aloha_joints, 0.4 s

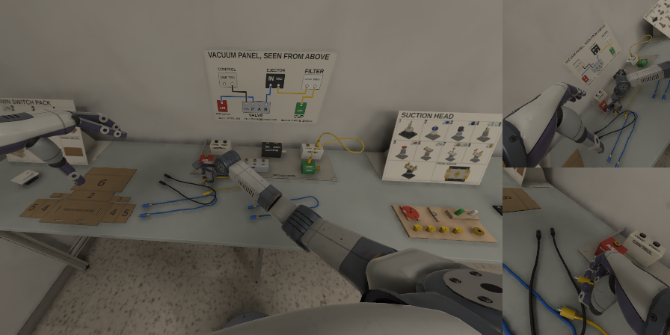R joints 41 0 -36 65 28 -57 27, 659 65 12, -8 37 -93, 98 22 0, 1, tips 17 35 106, 20 56 108, 7 45 63, -10 42 57, -22 42 51. L joints 48 66 -13 129 87 -73 13, 459 220 377, 26 -22 -94, -72 60 -34, 96, tips 15 12 123, 21 -106 124, 4 -106 125, -13 -107 122, -28 -104 102. Torso joints 762. Base. Head -13 46. Camera 129 -19 615, 68 -16 -72, -23 -97 0
[0.832, 1.144, -0.224, 2.258, 1.522, -1.281, 0.234, 1.00, 0.015, 0.012, 0.123, 0.021, -0.106, 0.124, 0.004, -0.106, 0.125, -0.013, -0.107, 0.122, -0.028, -0.104, 0.102, 0.712, -0.009, -0.636, 1.129, 0.481, -0.994, 0.472, 0.01, 0.017, 0.035, 0.106, 0.020, 0.056, 0.108, 0.007, 0.045, 0.063, -0.010, 0.042, 0.057, -0.022, 0.042, 0.051, 0.762, 0.000, 0.000, 0.000, -0.234, 0.801]

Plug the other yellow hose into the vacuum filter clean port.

[0.832, 1.144, -0.224, 2.258, 1.522, -1.281, 0.234, 1.00, 0.015, 0.012, 0.123, 0.021, -0.106, 0.124, 0.004, -0.106, 0.125, -0.013, -0.107, 0.122, -0.028, -0.104, 0.102, 0.727, -0.005, -0.629, 1.169, 0.481, -1.044, 0.487, 0.00, 0.018, 0.044, 0.102, 0.021, 0.047, 0.103, 0.007, 0.045, 0.063, -0.010, 0.044, 0.055, -0.021, 0.042, 0.051, 0.762, 0.000, 0.000, 0.000, -0.232, 0.801]
